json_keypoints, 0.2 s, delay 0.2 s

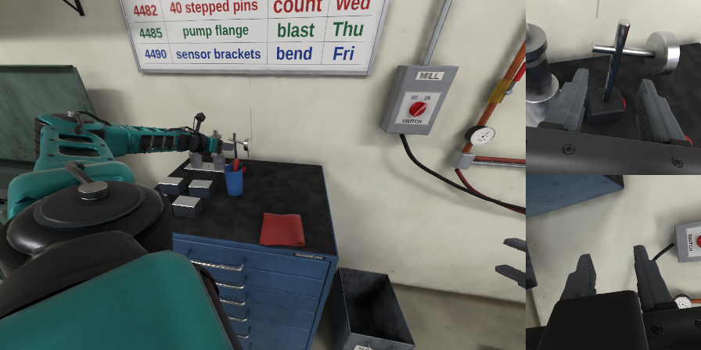R 567 1 173, 33 89 -31, 24 24 94, 42. L 394 774 163, 86 31 -39, 34 -94 0, 50. Camera 92 74 468, 49 70 -51, 82 -57 0
{"right": {"points": [527.9, -105.5, 211.2, 559.9, -6.2, 144.5, 574.7, 8.9, 202.4]}, "left": {"points": [290.7, 735.9, 209.9, 406.3, 740.6, 162.4, 382.5, 806.4, 162.7]}}

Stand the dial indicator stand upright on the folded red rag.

{"right": {"points": [528.0, -105.8, 211.1, 560.0, -6.4, 144.3, 574.8, 8.6, 202.3]}, "left": {"points": [332.9, 753.9, 191.0, 445.6, 761.0, 141.6, 428.3, 814.7, 142.1]}}
